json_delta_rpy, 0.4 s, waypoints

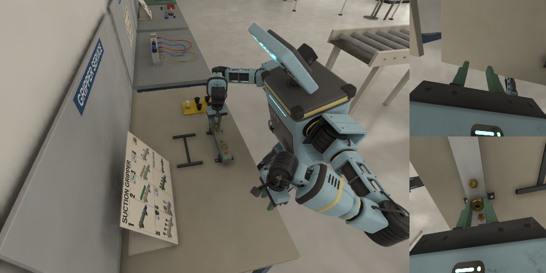R 398 -164 93, 0 0 -100, 100 3 0, 26. L 350 395 189, 0 0 -100, 4 -100 0, 40. Base. Camera 655 698 877, -15 -69 -70, -98 21 1

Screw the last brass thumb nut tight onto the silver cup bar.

{"right": {"position": {"x": -0.5, "y": -0.8, "z": -0.2}, "rotation": {"roll": 0.0, "pitch": 0.0, "yaw": -0.5}, "grip": 0.36}, "left": {"position": {"x": -0.3, "y": -0.6, "z": 1.2}, "rotation": {"roll": 0.0, "pitch": 0.0, "yaw": -0.2}}, "base": {"forward": -0.4, "left": 0.2, "turn_left": 0.0}}
